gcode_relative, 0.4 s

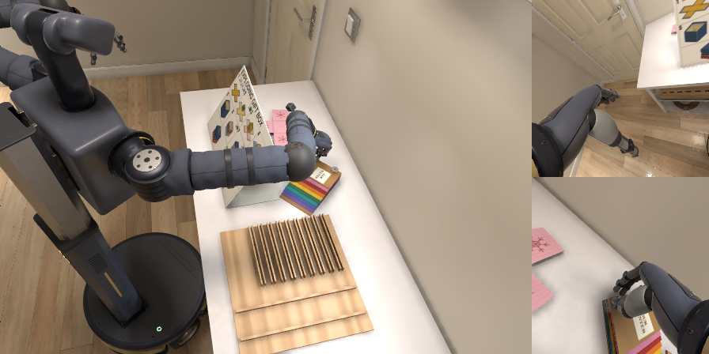R 649 -324 58, 0 0 -100, 87 -50 0, 9, tips 15 34 123, 23 58 125, 6 58 125, -10 42 57, -22 41 52. L 317 374 282, 0 0 -100, -100 0 0, 96, tips 15 12 123, 21 -106 124, 4 -106 125, -13 -107 122, -28 -104 102. Base. Camera -168 -729 1002, 50 38 -78, 66 -75 6

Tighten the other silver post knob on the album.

T1 G91 G1 X0.0 Y0.0 Z0.3 A0.3 B-0.3 C-16.4 S0.0
T1 M100 (thumb) -0.2 4.0 -2.2
T1 M100 (index) 0.0 -1.5 -1.1
T1 M100 (middle) 0.4 -2.5 -1.0
T1 M100 (ring) 0.1 1.0 -1.0
T1 M100 (little) 0.7 0.0 -1.2
